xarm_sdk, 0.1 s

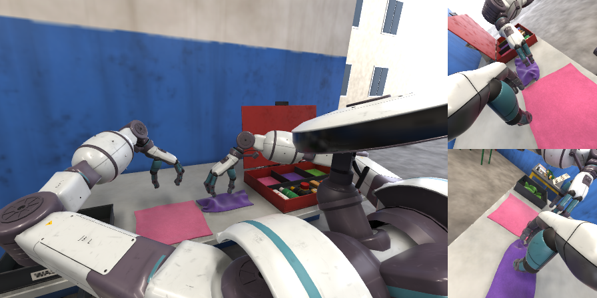R 729 -10 913, 1 0 -100, 3 100 0, 57, tips 21 20 153, 30 96 154, 6 97 154. L 804 215 962, 0 0 -100, -1 100 0, 65, tips 21 -15 154, 30 -101 155, 6 -100 155. Base. Camera -59 343 1361, 87 -40 -28, -41 -91 2
right.set_servo_cartesian([729.4, -9.8, 913.3, -180.0, 0.7, 178.4])
right.set_gripper_position(404)
right.move_thumb(21.3, 19.7, 153.3)
right.move_index(29.8, 96.4, 154.4)
right.move_middle(5.5, 96.8, 154.1)
left.set_servo_cartesian([804.2, 214.8, 961.5, -179.7, -0.1, -179.3])
left.set_gripper_position(467)
left.move_thumb(21.1, -14.8, 153.5)
left.move_index(29.9, -100.6, 154.8)
left.move_middle(5.8, -100.5, 154.7)
base.move(0.0, 0.0, 0.0)

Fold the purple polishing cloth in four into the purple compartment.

right.set_servo_cartesian([724.3, -54.5, 932.5, -179.9, 0.1, 179.5])
right.set_gripper_position(403)
right.move_thumb(21.1, 18.9, 153.3)
right.move_index(29.4, 96.1, 154.3)
right.move_middle(5.5, 96.7, 154.0)
left.set_servo_cartesian([804.4, 214.4, 962.0, -179.8, -0.1, -179.3])
left.set_gripper_position(466)
left.move_thumb(21.2, -14.2, 153.4)
left.move_index(30.0, -101.1, 154.9)
left.move_middle(5.8, -100.6, 154.7)
base.move(-0.2, 0.1, 0.0)
